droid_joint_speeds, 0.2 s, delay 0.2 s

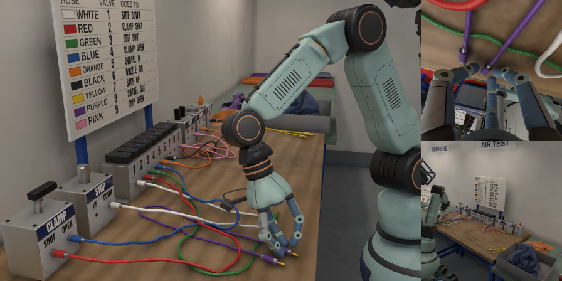R joints -41 9 110 13 66 144, 232 299 20, -41 11 -91, -33 -94 4, 21, tips 0 -34 146, 10 6 146, -9 6 147. Torso joints 73. Base. Camera 181 1002 461, 28 -91 -30, -96 -29 -1

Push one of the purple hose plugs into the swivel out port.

[0.00, 0.00, 0.00, 0.00, 0.00, 0.00, 0.84, 0.000, 0.017, 0.000, 0.011, 0.002, 0.007, 0.000, 0.000, 0.000, 0.000, 0.000, 0.000, 0.00]
